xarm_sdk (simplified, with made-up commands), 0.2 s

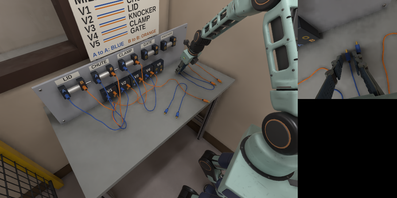R 560 -356 834, 40 -11 -91, -25 -97 0, 30. Camera 179 384 1420, 46 -51 -72, -77 -64 -4
arm.set_servo_cartesian([560.0, -355.7, 834.3, 180.0, -24.6, -14.6])
arm.set_gripper_position(186)

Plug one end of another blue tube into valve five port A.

arm.set_servo_cartesian([560.0, -355.7, 827.3, 180.0, -24.7, -14.5])
